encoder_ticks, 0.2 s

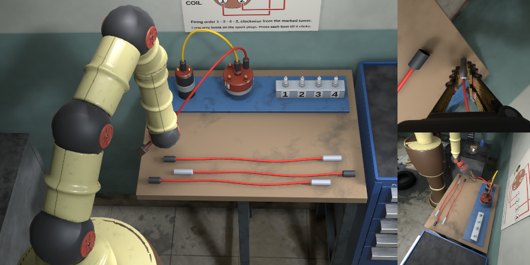R joints 30 43 21 113 143 39 -120, 587 -197 970, 64 7 -76, 59 59 55, 16. Torso joints 442. Camera -588 -288 2455, 61 -1 -79, -11 -99 -7
2388,2539,2289,3338,3672,2488,683,16,442

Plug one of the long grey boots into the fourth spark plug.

2392,2528,2287,3343,3664,2481,680,0,442
